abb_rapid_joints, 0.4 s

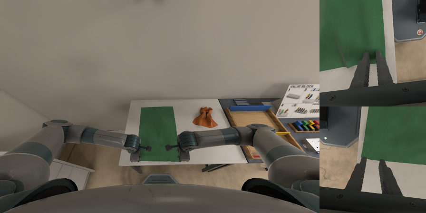R joints 43 35 -93 135 -141 96 7, 312 -124 93, 5 0 -100, 100 2 5, 30. L joints 48 36 -106 122 38 -78 8, 318 143 12, 0 0 -100, -100 -2 0, 15. Torso joints 928. Base. Head 0 52. Camera 130 0 818, 61 0 -79, 0 -100 0
T_ROB_R: MoveAbsJ [43.4,35.4,-93.1,134.6,-141.1,95.6,6.8], vmax, fine, tool0;
T_ROB_R: g_MoveTo 30.0;
T_ROB_L: MoveAbsJ [47.8,36.2,-105.5,122.3,38.4,-78.4,7.7], vmax, fine, tool0;
T_ROB_L: g_MoveTo 15.1;
Set_torso [928.3];
Set_base [0.0,0.0,0.0];
Set_head [-0.1,52.0];

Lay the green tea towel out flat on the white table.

T_ROB_L: MoveAbsJ [47.3,36.2,-105.7,121.4,38.0,-77.5,7.1], vmax, fine, tool0;
Set_base [0.1,0.0,0.0];
Set_head [0.0,52.0];
